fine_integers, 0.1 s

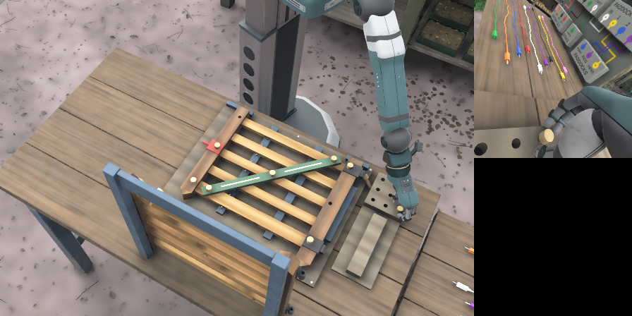R 700 -314 51, 0 0 -100, 89 -46 0, 27, tips 15 26 124, 24 68 126, 6 67 125. Base. Camera 846 -1114 1397, -38 37 -85, 70 72 0
70043,-31378,5135,26828,16336,8,2667,1520,2602,12420,2355,6802,12563,647,6737,12492,0,0,0

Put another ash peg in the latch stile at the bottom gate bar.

70059,-31377,5157,26821,16305,8,2517,1511,2802,12418,2353,6500,12564,648,6539,12490,8,0,-2
